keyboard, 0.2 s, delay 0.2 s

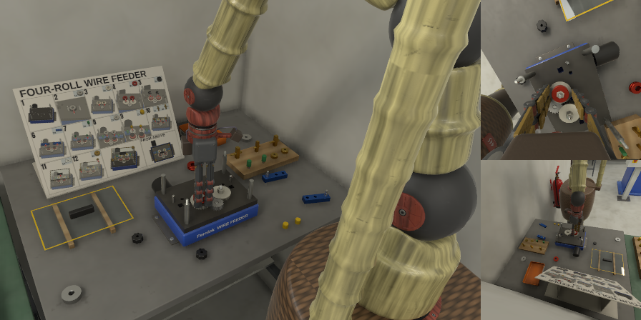R -49 627 751, 0 100 0, -26 0 96, 49. Base. Camera 726, 5 57 82, 100 -8 0

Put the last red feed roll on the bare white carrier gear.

> a1 r19 w6 z13
